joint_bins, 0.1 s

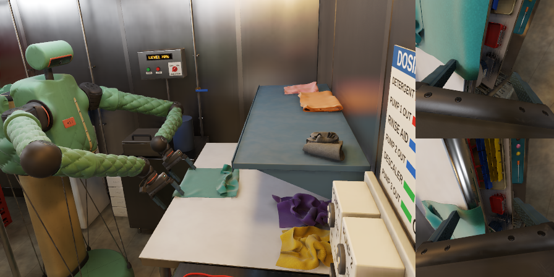R joints 93 42 -122 125 -150 63 8, 701 -127 877, 62 8 -78, -78 -9 -62, 109. L joints 62 47 -88 128 25 -85 -3, 667 134 877, 62 4 -78, -78 -4 -62, 110. Torso joints 716. Base. Camera 1308 -1341 1646, -30 89 -34, 95 30 -8

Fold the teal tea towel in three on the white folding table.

128 128 128 128 129 128 128 252 128 128 128 129 129 127 128 255 128 128 128 128
